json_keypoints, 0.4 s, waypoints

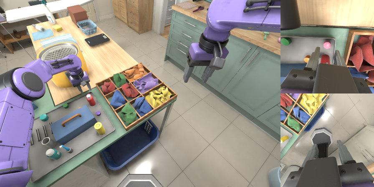R 451 -198 382, 0 0 -100, 0 -100 0, 56. L 645 350 82, 0 0 -100, 46 -89 0, 42. Base. Head 0 52. Camera 126 0 706, 62 0 -79, 0 -100 0
{"right": {"points": [451.1, -198.2, 501.7, 450.7, -160.0, 381.7, 450.6, -236.3, 381.7]}, "left": {"points": [645.1, 350.6, 202.0, 659.8, 322.7, 82.1, 631.1, 378.0, 81.9]}, "base": [0.0, 0.0, 0.000], "head": [0.000, 0.907]}

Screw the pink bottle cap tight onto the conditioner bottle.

{"right": {"points": [450.9, -198.2, 501.8, 450.5, -160.0, 381.8, 450.4, -236.3, 381.8]}, "left": {"points": [644.5, 351.8, 143.2, 659.2, 323.9, 23.3, 630.5, 379.2, 23.1]}, "head": [0.002, 0.908]}
